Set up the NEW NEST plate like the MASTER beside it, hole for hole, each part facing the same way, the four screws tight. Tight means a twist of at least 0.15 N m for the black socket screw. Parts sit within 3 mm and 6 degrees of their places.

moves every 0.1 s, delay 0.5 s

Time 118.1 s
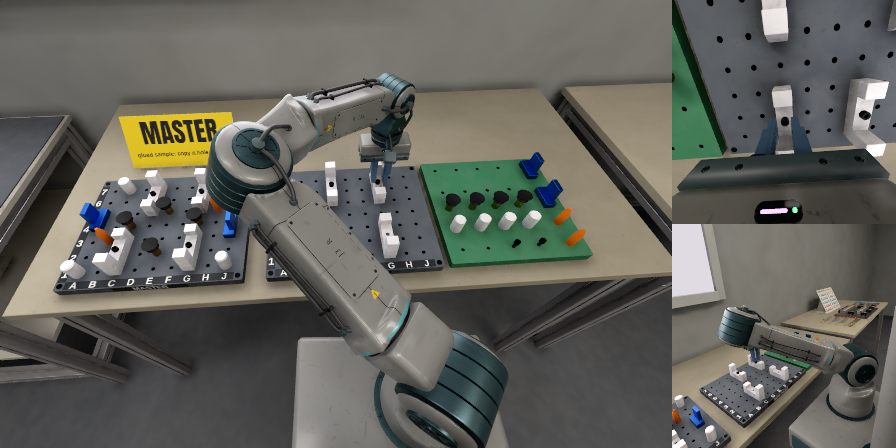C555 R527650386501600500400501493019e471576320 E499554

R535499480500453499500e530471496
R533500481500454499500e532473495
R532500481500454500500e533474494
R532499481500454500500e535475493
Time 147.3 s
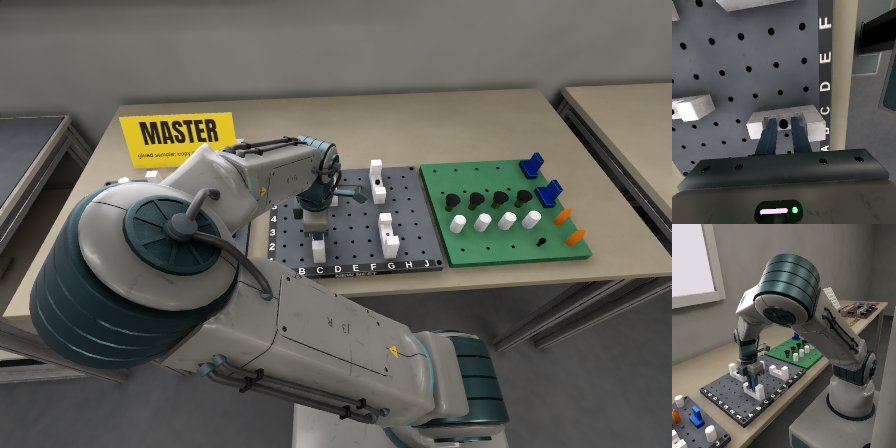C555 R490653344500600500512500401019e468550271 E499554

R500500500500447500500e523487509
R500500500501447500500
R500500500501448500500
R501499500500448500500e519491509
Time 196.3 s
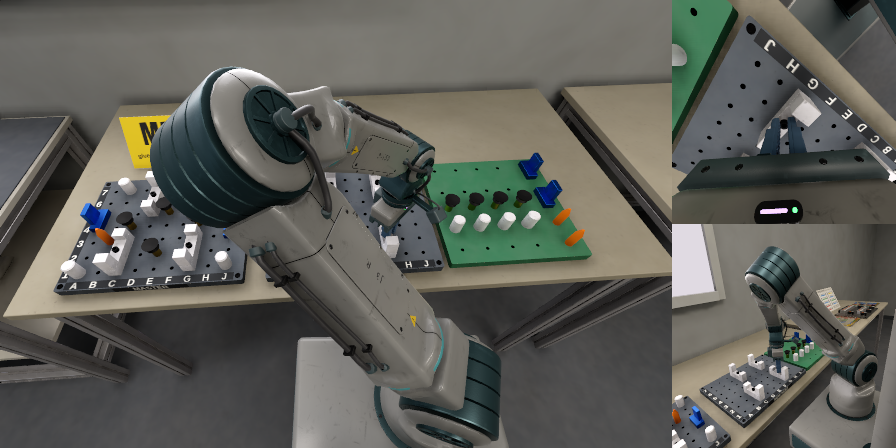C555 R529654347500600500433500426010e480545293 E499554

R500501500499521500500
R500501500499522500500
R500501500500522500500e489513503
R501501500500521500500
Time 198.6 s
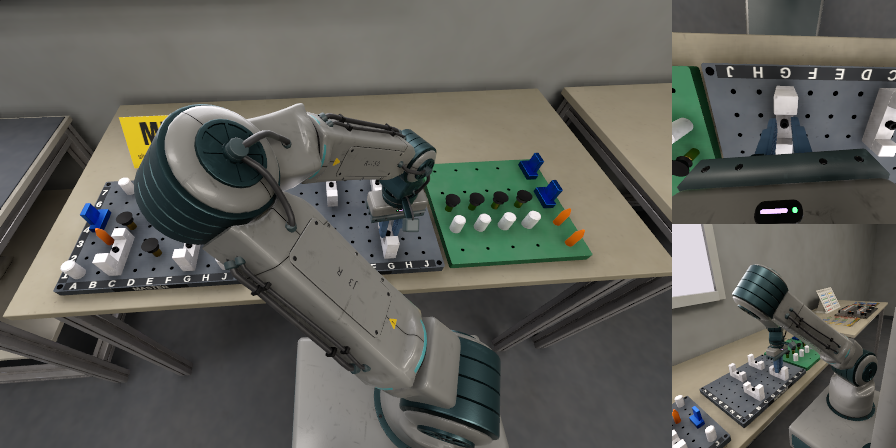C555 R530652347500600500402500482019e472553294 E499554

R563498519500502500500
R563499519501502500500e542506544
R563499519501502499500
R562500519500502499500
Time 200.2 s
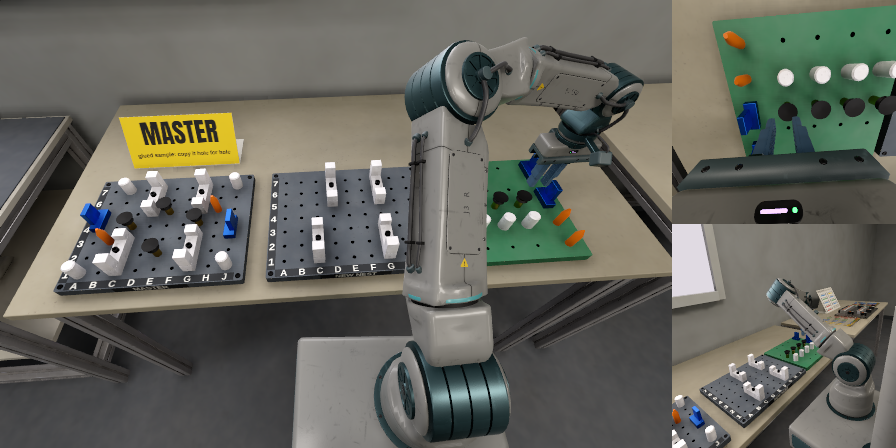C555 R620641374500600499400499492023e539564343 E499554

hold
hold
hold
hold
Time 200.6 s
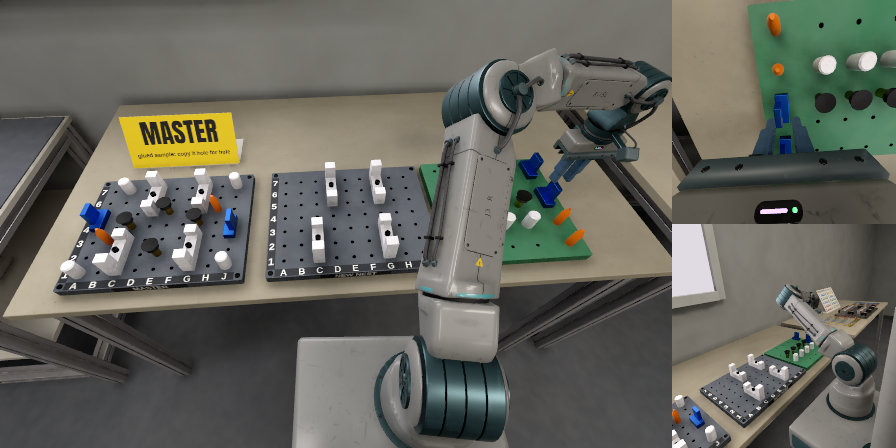C555 R634642378500600500400500493023e553571345 E499554

R500503500500501500500
R500507500
R500514500500501500500
R500518499500501500500
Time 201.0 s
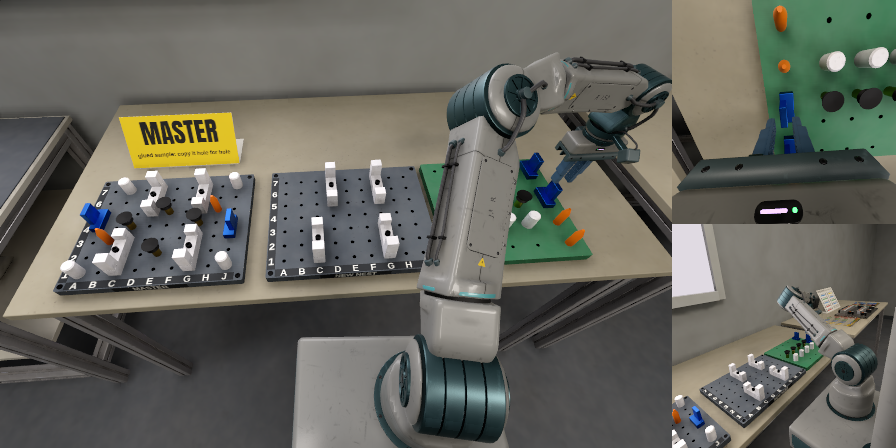C555 R635643379500600500400500493023e555572346 E499554

R499519499
R500518500
R500513501
R500507500
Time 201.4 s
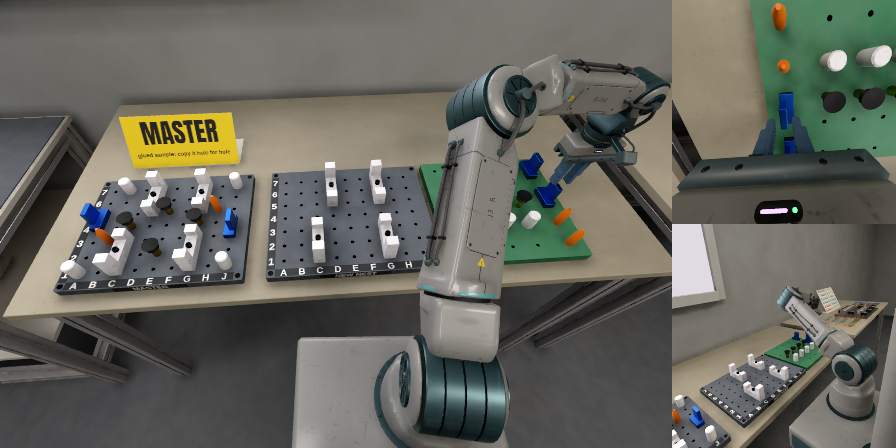C555 R635645379500600500400500494023e555572346 E499554

hold
R500501500500500500477
hold
R500500500
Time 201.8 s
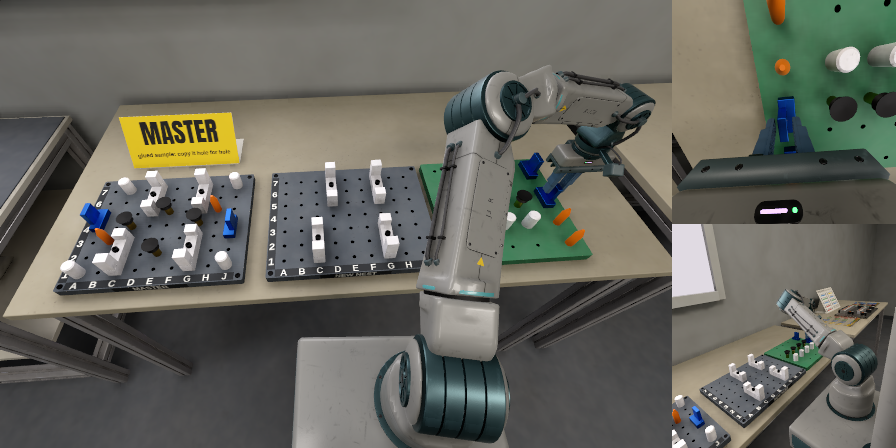C555 R635654379500600500400500494023e555576348 E499554

hold
R500498500
R500489500
R498476499e497492497
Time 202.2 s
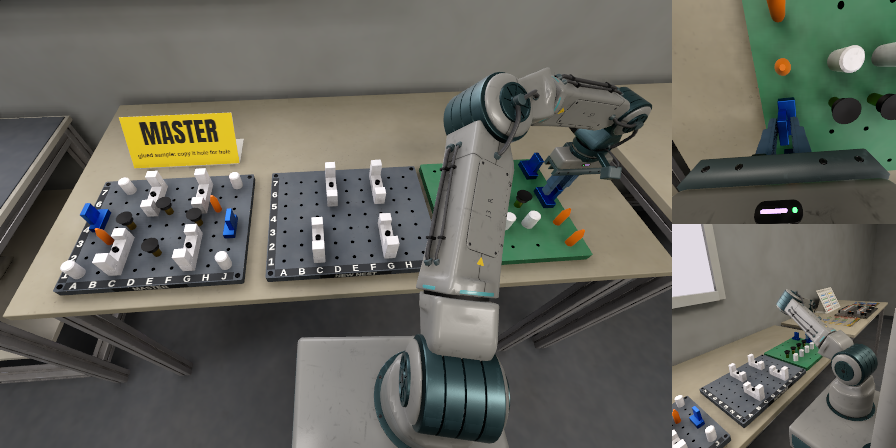C555 R635654379500600500400500494011e555576348 E499554

R492463499e490485494
R482456499500497500500e483477491
R464462498500489500500e468471488
R446474496500481500500e454468485
R435486496499474500500e447469481
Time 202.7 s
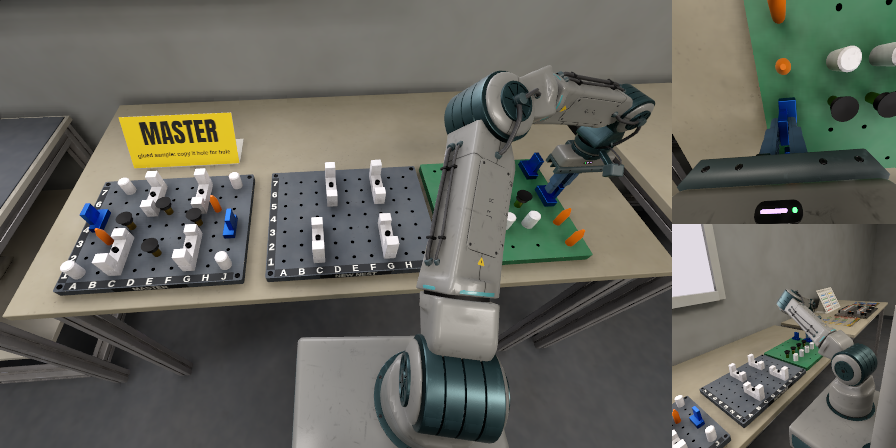C555 R635652378500600500400500494011e555575347 E499554

R433493495499470500500e449470477
R433498495499466500500e453472473
R433500495500463500500e458473468
R432500496500461500500
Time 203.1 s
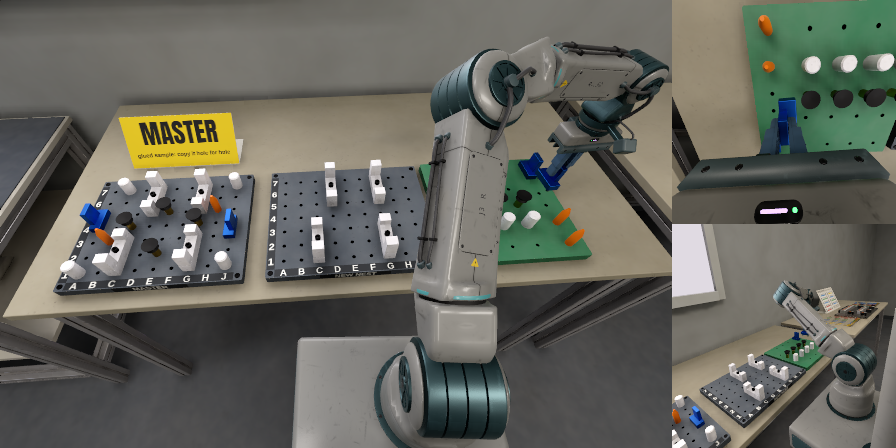C555 R624636378500600500401500484011e547566344 E499554

R432499495499460500500
R433499495499458500500
R433500496500456501500
R433500496500455501500e486481463
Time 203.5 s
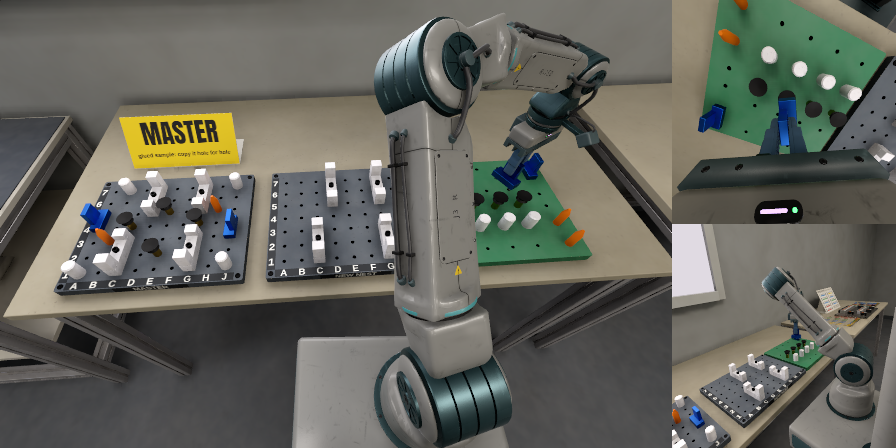C555 R596633376500600500419500442011e525553334 E499554

R433499495500455500500
R433499495500456500500
R433499495499456500500
R434500496499456500500
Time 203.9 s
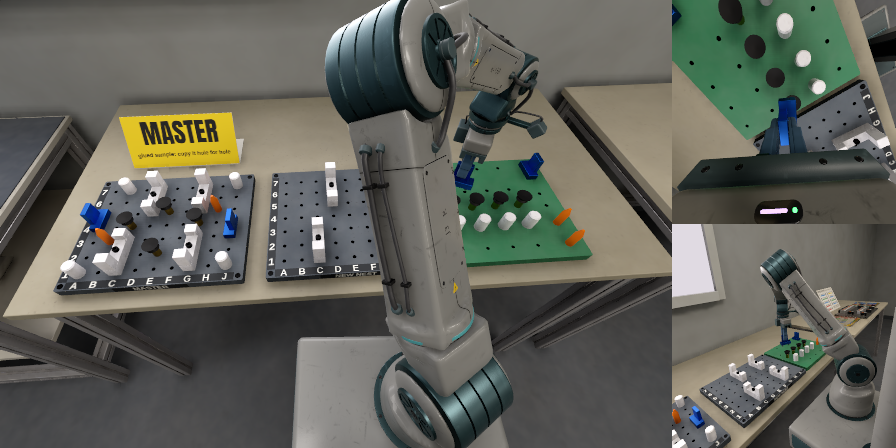C555 R568633374501600500467500406011e512542318 E499554

R433500496500457501500
R433499496500459501500e493497485
R433499495500460501500e489500489
R432500495500463500500
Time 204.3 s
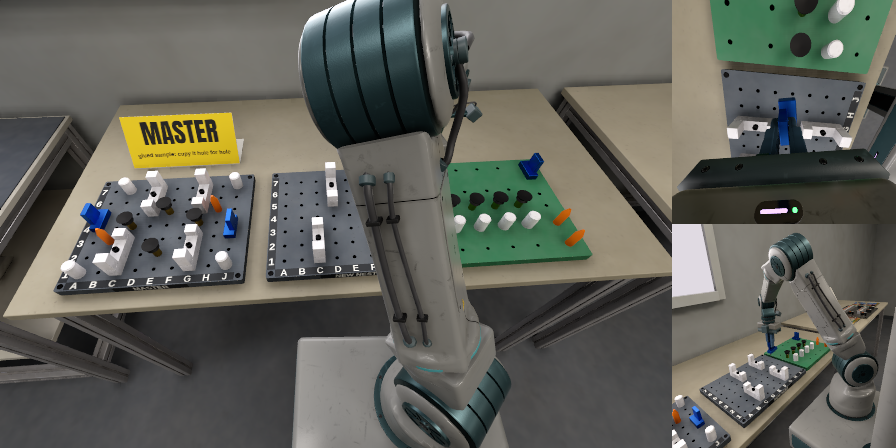C555 R536633372501600500540500408011e507533299 E499554

R434500495500466500500
R435503495500469501500
R437508496500472501500
R445516497500479500500
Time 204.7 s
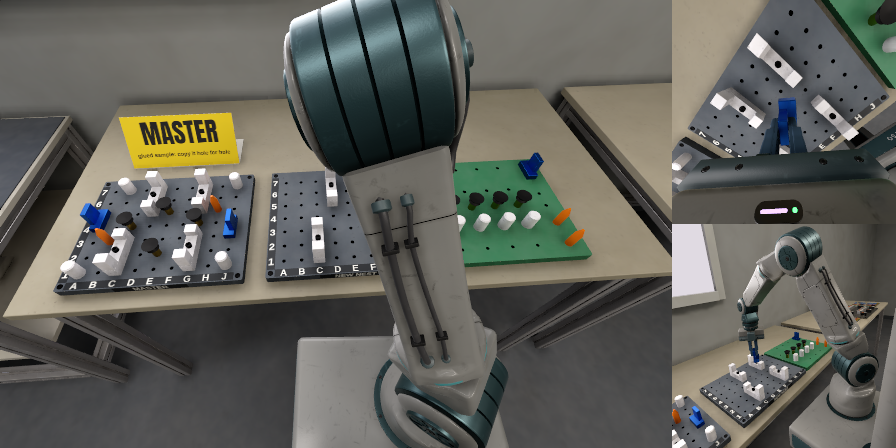C555 R511633371500600500582500443011e505532294 E499554

R456522497500486500500e475515506
R473527498500493501500e479514506
R487528499
R497522500
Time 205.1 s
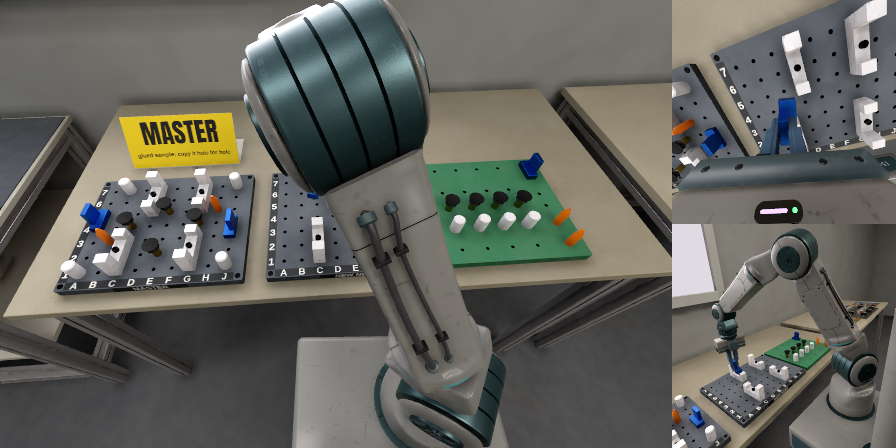C555 R482634368500600499599500489011e499534292 E499554

R500514500
R500506500501500500500
R501502500
hold
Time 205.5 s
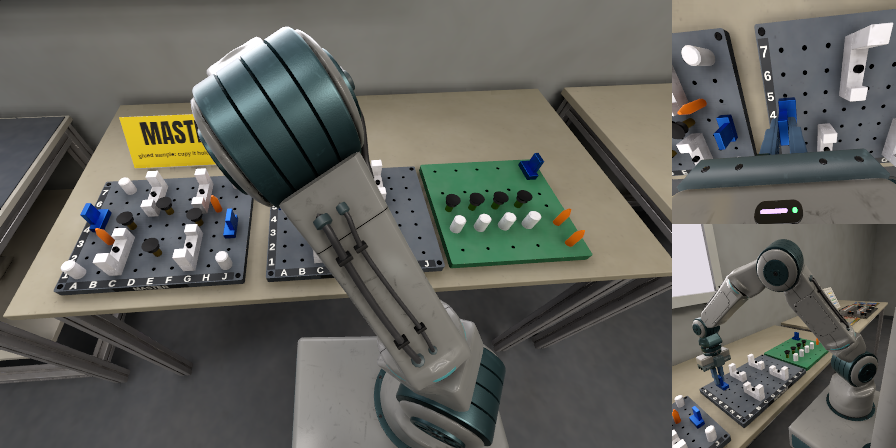C555 R466646367500600499600500507011e488541296 E499554

hold
hold
hold
hold
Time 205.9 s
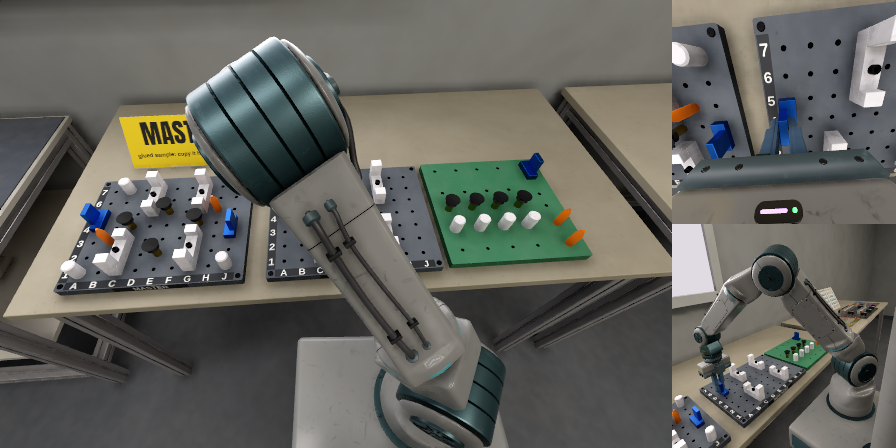C555 R466650367500600500600500507011e487542297 E499554

R500500500
R500502500
R501504500
R501505500
R500505500
R500505500
R500505500
R501505500
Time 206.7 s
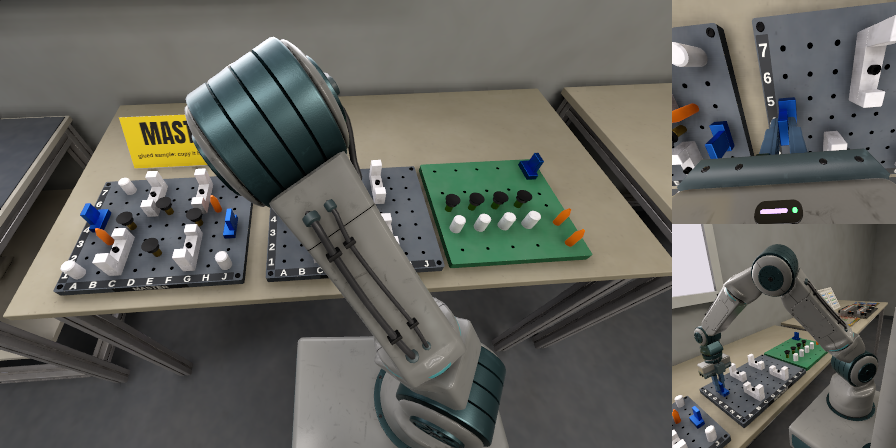C555 R466650367500600500600500507011e487542297 E499554

R501506500
R500505500
R500503500
hold
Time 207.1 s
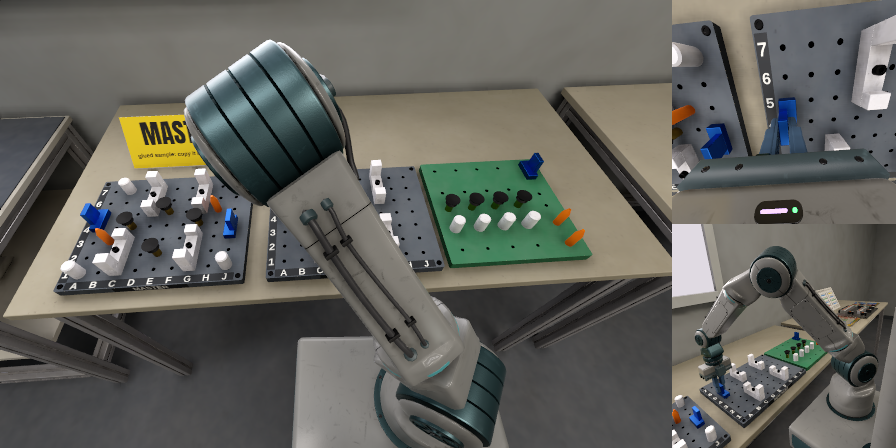C555 R466652367500600500600500507011e486543298 E499554

hold
R500500500
hold
hold
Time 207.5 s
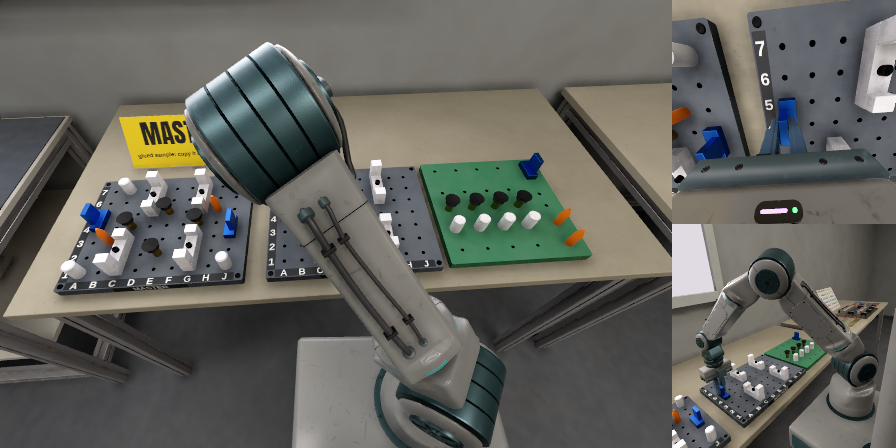C555 R466655367500600500600500507011e485544299 E499554

hold
R500500500500500500514
R500500500500500500510
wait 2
R500498500
R500489500
R500477500
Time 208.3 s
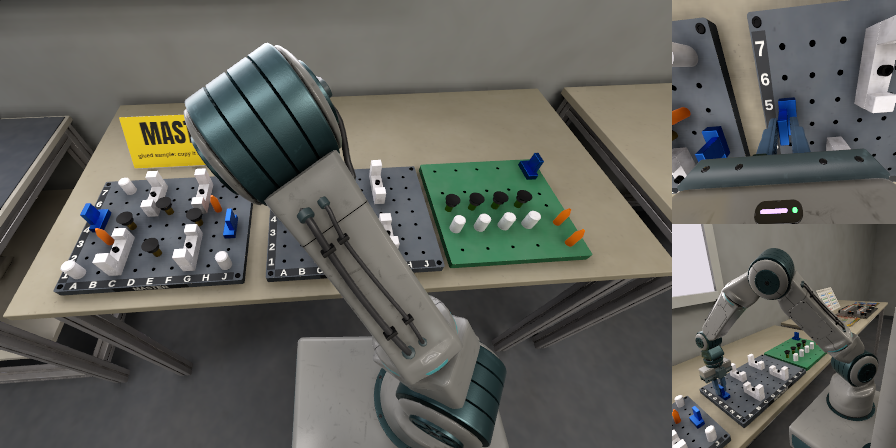C555 R466655367500600500600500507026e485544299 E499554

R502461500
R507451501500500500505
R526457505
R546470510500500500496
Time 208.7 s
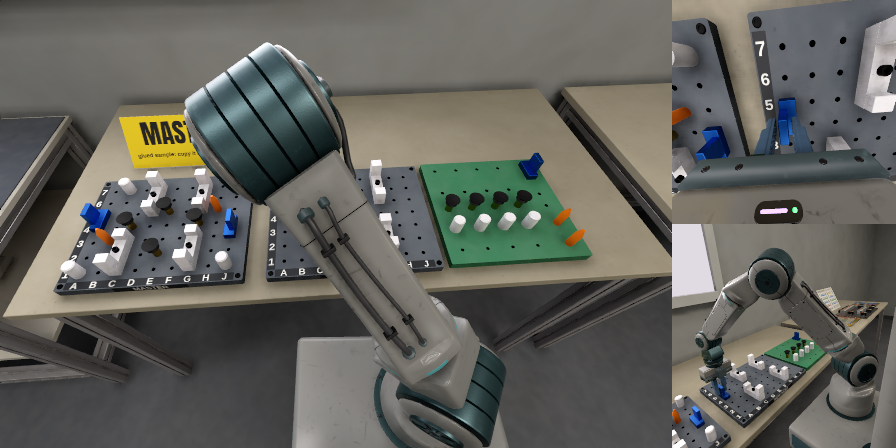C555 R466654367500600500600500507021e485544299 E499554

R560485514e524489503
R565495515e521493507
R567500515e520496511
R568500515e520498513
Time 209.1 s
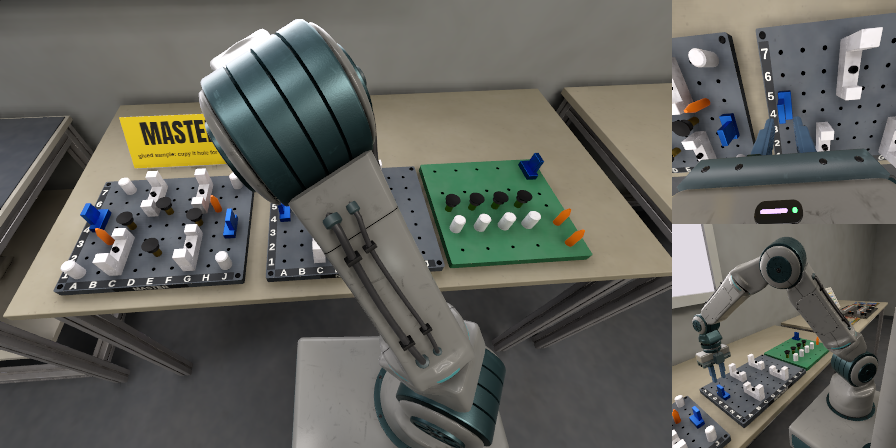C555 R468637368500600500600500507026e491538294 E499554

R568500514e519499514
R567500514e518501517
R567500515e518503519
R567500515e518505521
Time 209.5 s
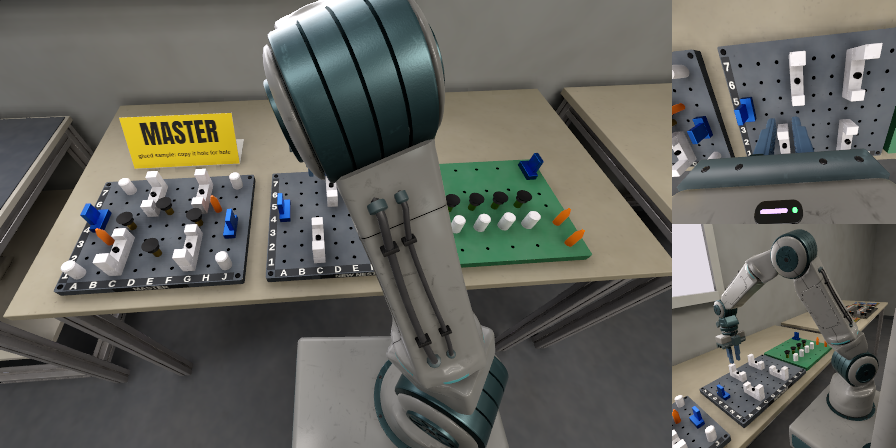C555 R493632374500600500600500507023e502533295 E499554

R568500515e518507523
R568500515e519509525
R567500515
R567500515
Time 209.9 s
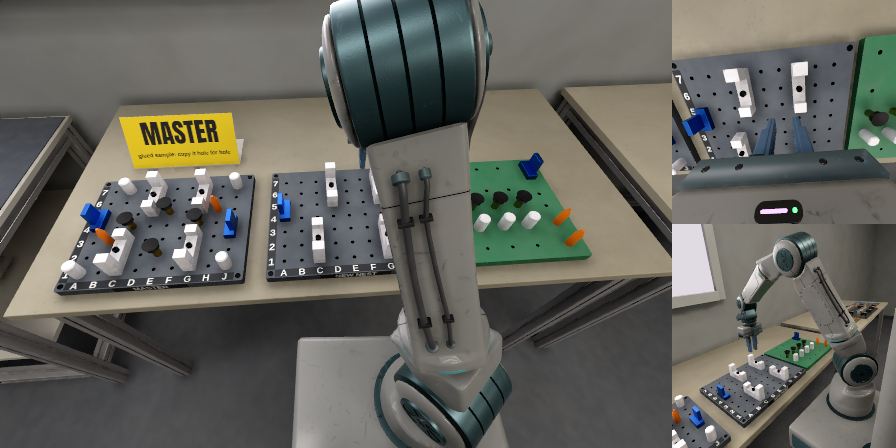C555 R526632380499600500600501507023e512533303 E499554

R567500514
R567500514
R567500514
R567500514e534523528
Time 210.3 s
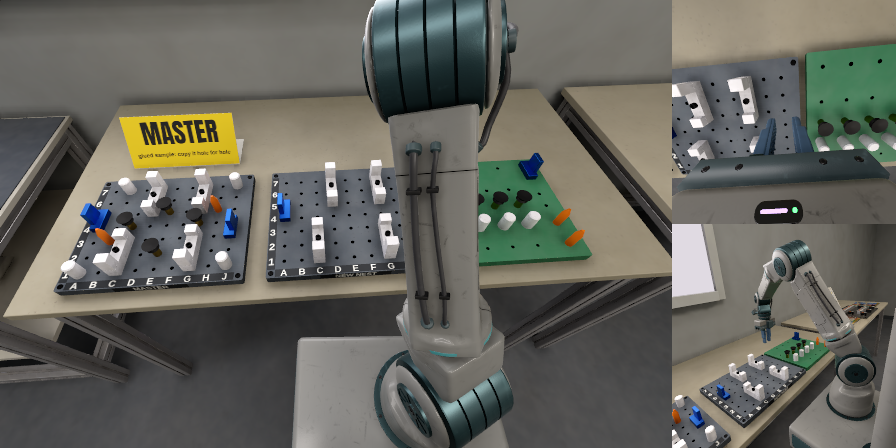C555 R554632387499600499600501507023e521537314 E499554

R567500515501500499500e536526527
R567501515e542529524
R567500514e547533521
R565501513
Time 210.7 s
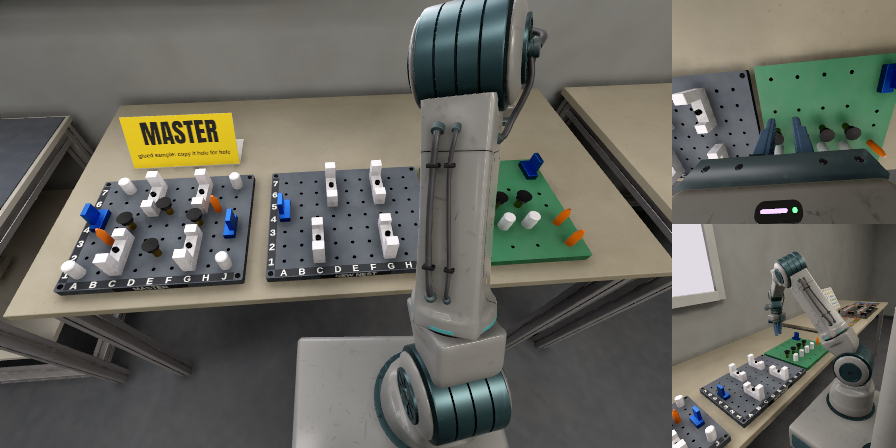C555 R579632392499600499600501507023e530542323 E499554

R558505512
R549511510
R532520507
R516526504
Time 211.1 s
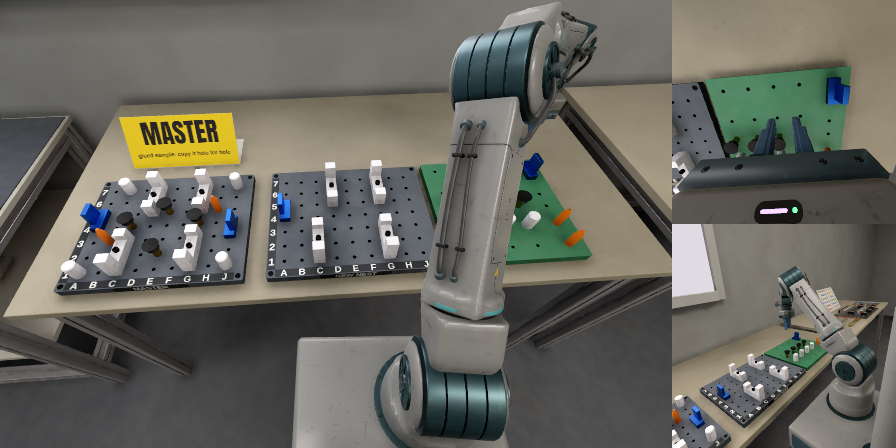C555 R608632398500600499600500507023e547553334 E499554

R505522502
R501515501
R500508500
hold
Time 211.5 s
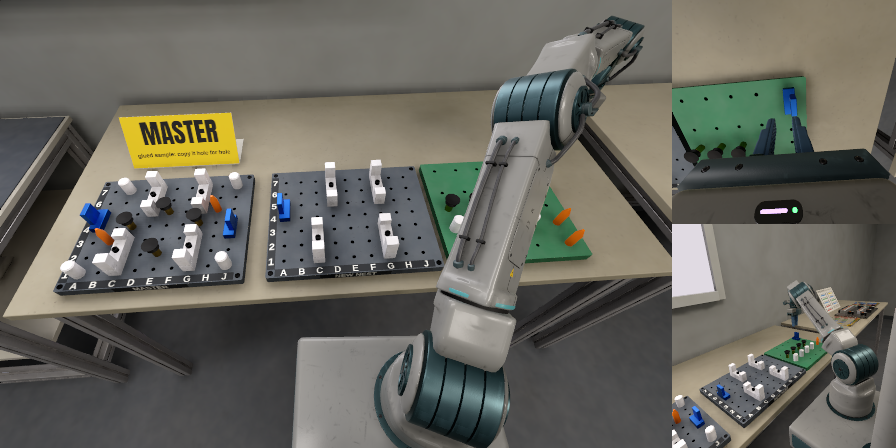C555 R631635403500600499600500507023e567569340 E499554

hold
hold
hold
R501503500
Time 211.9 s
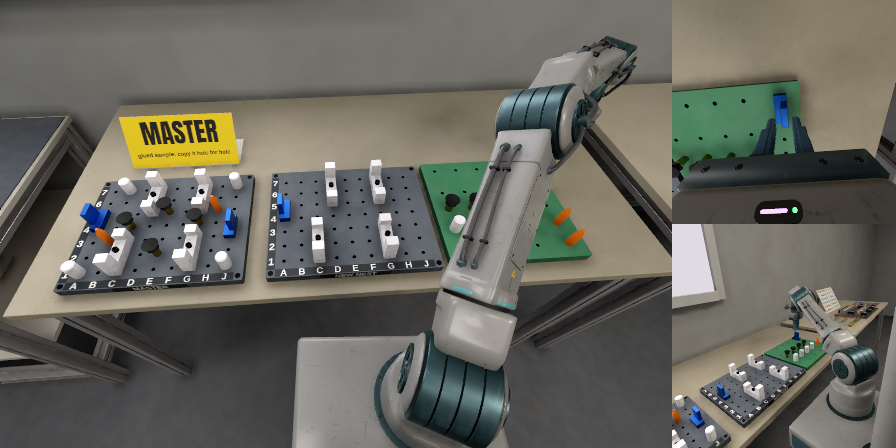C555 R633643404500600500600500507023e571575342 E499554

R501508500
R501514500
R500518500
R500519499
R500518500
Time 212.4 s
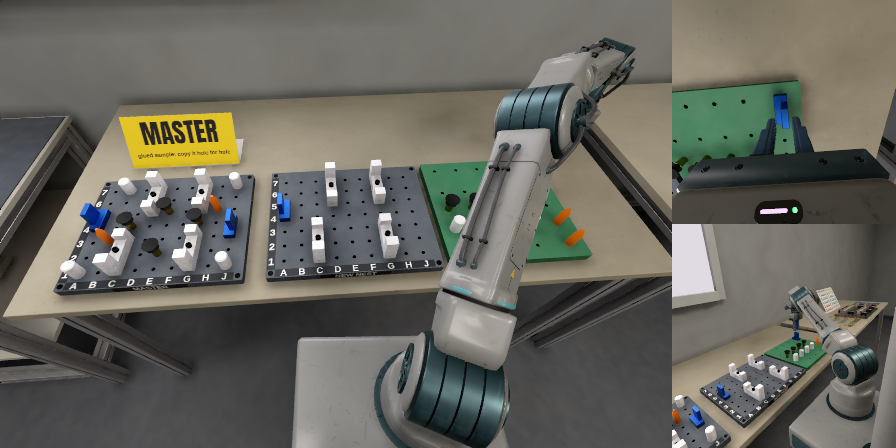C555 R633644404500600500600500507023e571575342 E499554

R500513500
R500508500
hold
R500501500500500500477
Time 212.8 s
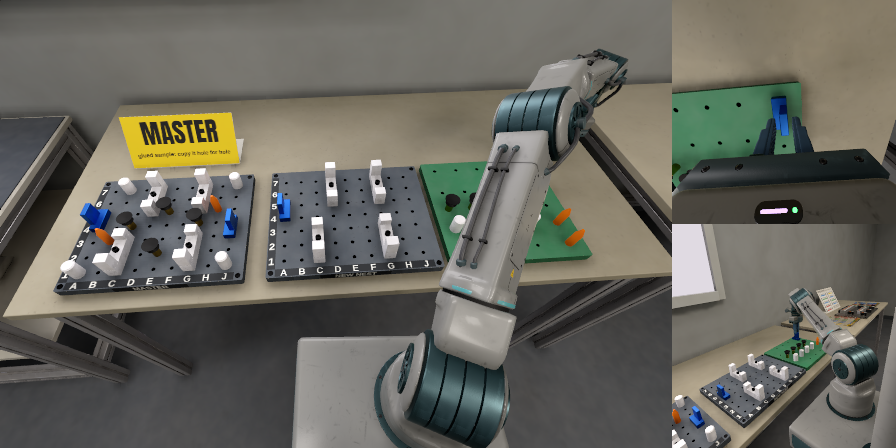C555 R634650403500600500600500507023e571576343 E499554

hold
hold
hold
R500498500
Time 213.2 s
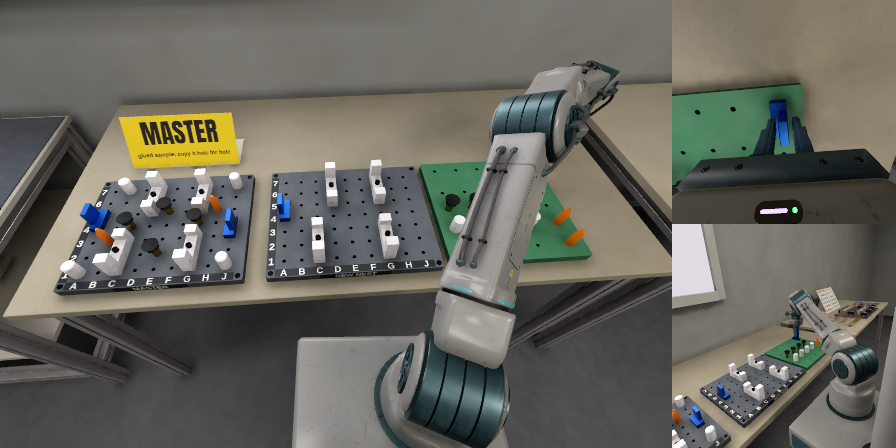C555 R634655403500600500600500507023e572578343 E499554

R500489500
R499477499
R494464497e492484496
R487458494
R470462486
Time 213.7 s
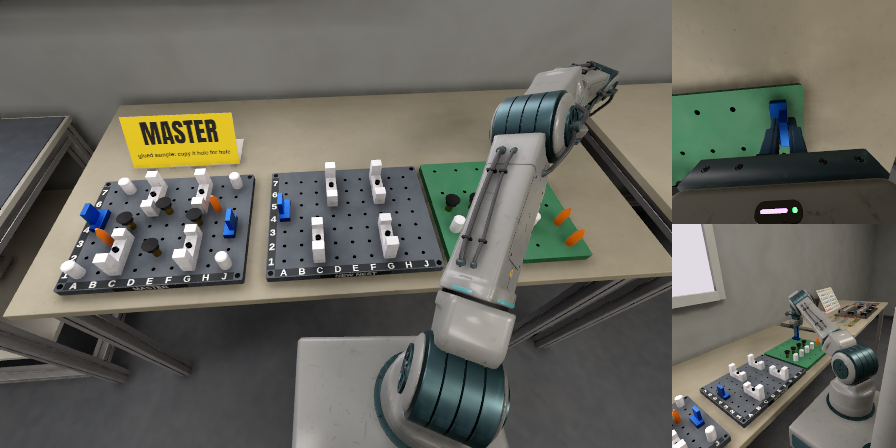C555 R634655403500600500600500507011e572578343 E499554

R454472478
R444483474
R442492473e452459476
R442498472e455465474
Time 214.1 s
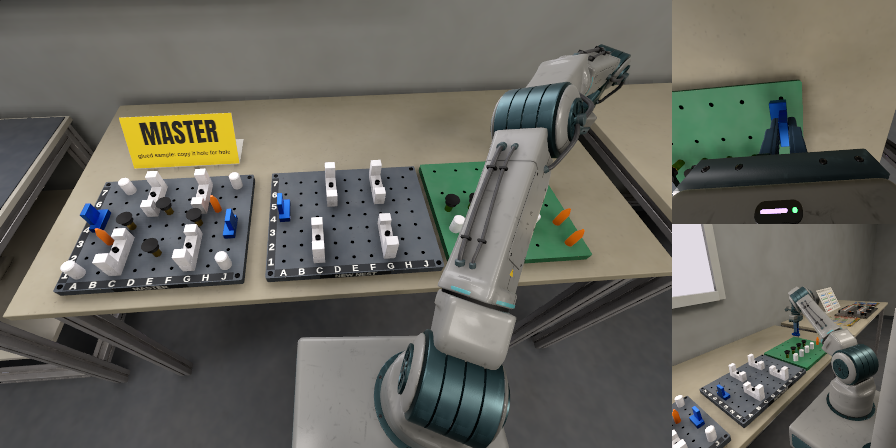C555 R631642402500600500600500507011e568572341 E499554

R441499472e460468471
R441499472e464470467
R441500472e469473465
R442500471e473476463
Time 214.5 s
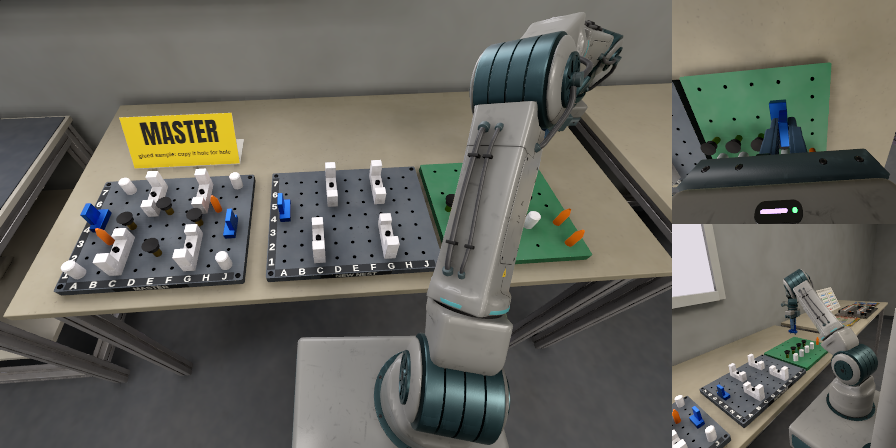C555 R613634394500600501600500507011e554556335 E499554

R442501472e477479462
R443504473e481482464
R445509474
R453516478
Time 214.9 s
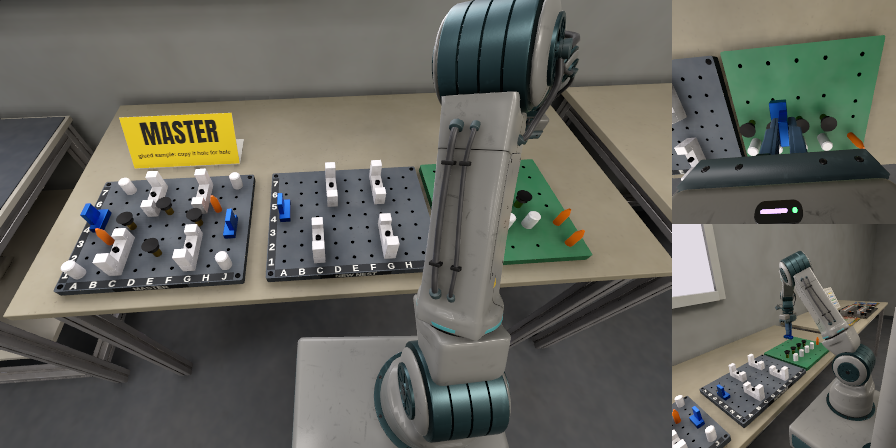C555 R588633382500600500600500507011e536541322 E499554

R464522483
R478526490499500501500
R490526495
R497521499
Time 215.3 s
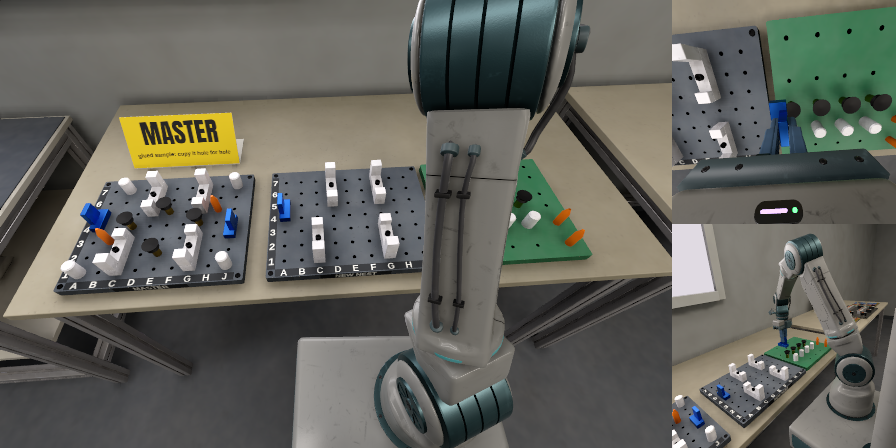C555 R564635370501600500600499507011e526532306 E499554

R499514500
R500506500
hold
hold
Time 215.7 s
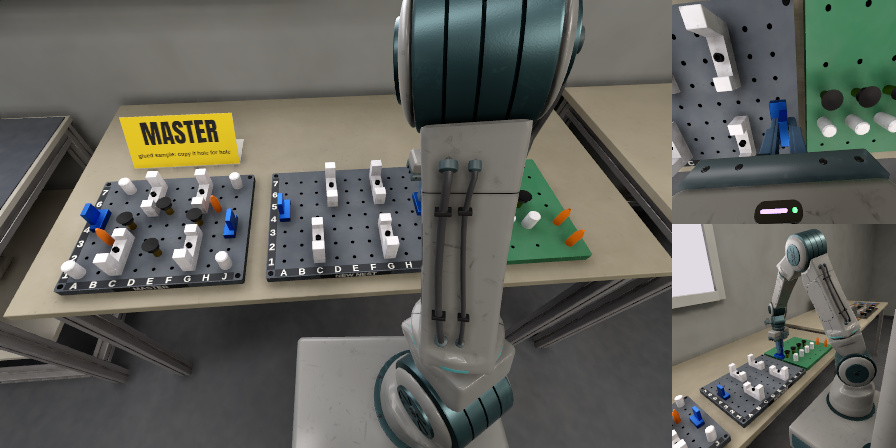C555 R550644364500600500600500507011e522530301 E499554

hold
hold
hold
hold
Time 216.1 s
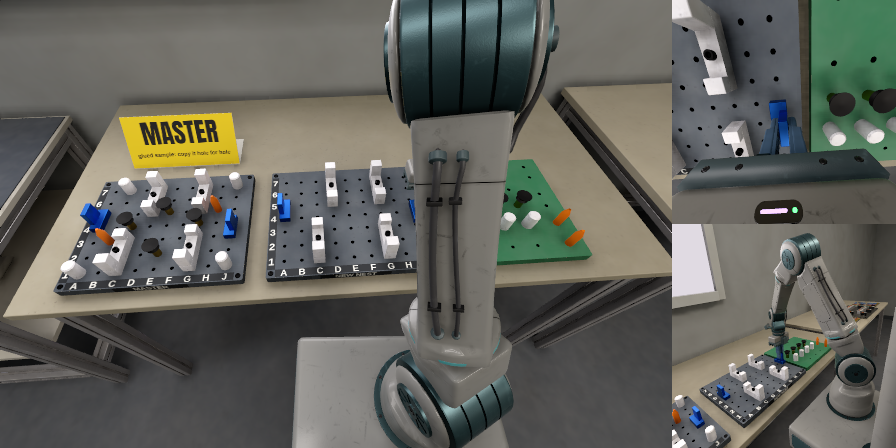C555 R550650364500600500600500507011e521532305 E499554

R500500500
R500502499
R499504499
R499505500
R500505500
R501505500
R500505500
R500506500
R500506500
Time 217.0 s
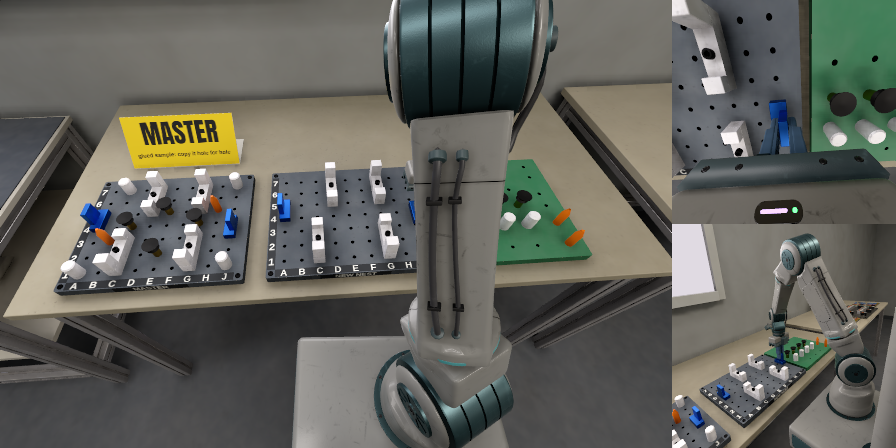C555 R550651363500600499600500507011e521532305 E499554

R500505500
hold
hold
R500501500500500500514
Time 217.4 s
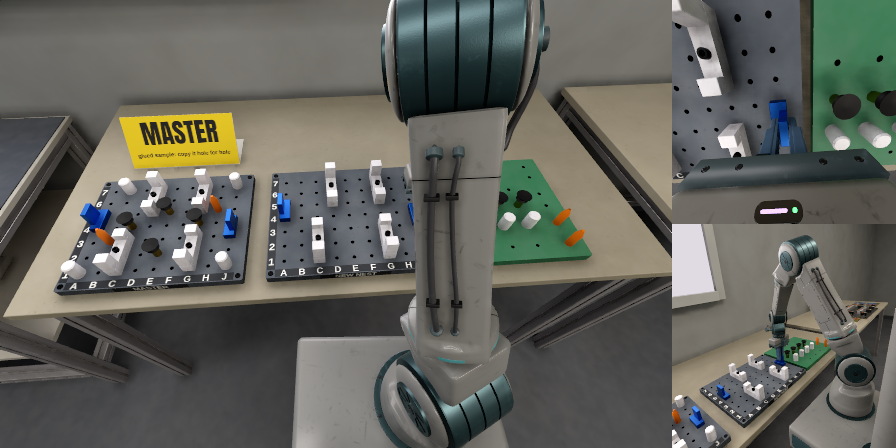C555 R550653364500600500600500507011e521533307 E499554

R500501500500500500510
hold
hold
R500497500
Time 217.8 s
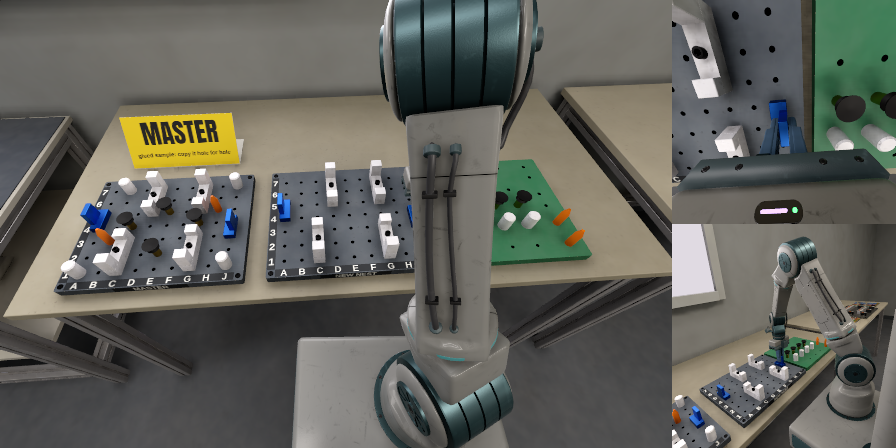C555 R550655364500600500600500507011e521534308 E499554

R500487500
R502474499
R506461499
R516457499500497500507e509488476
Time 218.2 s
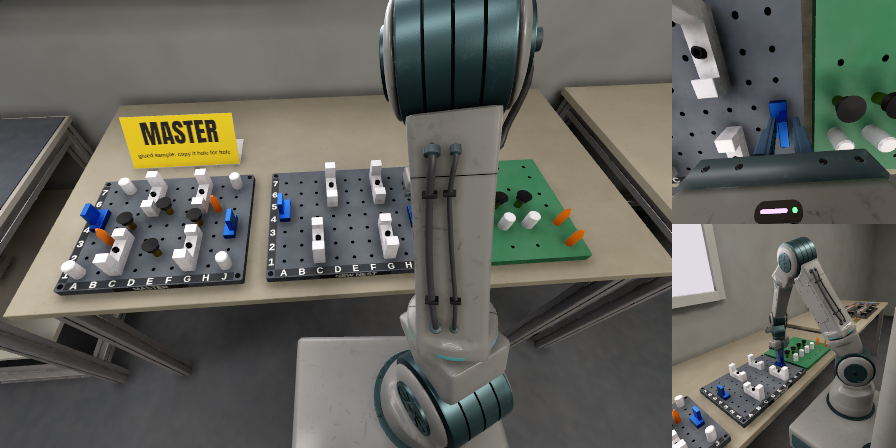C555 R550655363500600500600500507021e521534308 E499554

R536467499500491500500e513494488
R554481498500485500500
R564492498500480500500
R566498497500476499500
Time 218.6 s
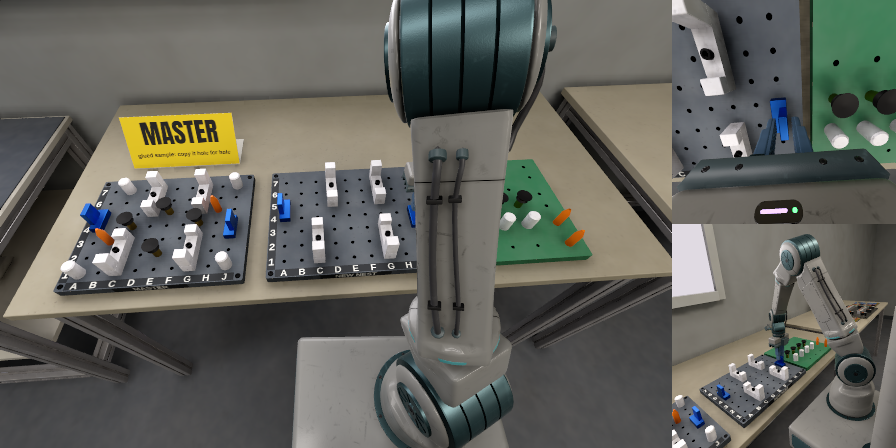C555 R550647363500600500600500507021e523530301 E499554

R566501497500473499500
R566501497500472499500
R567500497500471499500
R566500497500472499500
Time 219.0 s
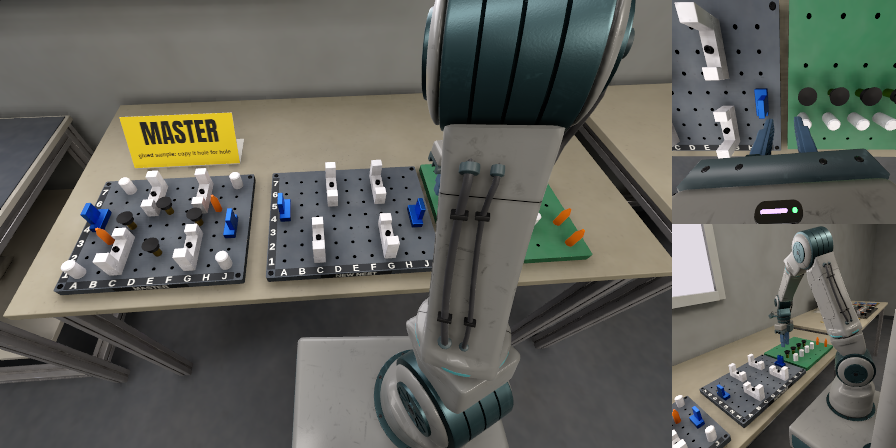C555 R567635363499600500597500523028e530529300 E499554

R565500497500474499500e535515519
R562500497501476500500e535517517
R556502497501480500500
R547506497500486499500
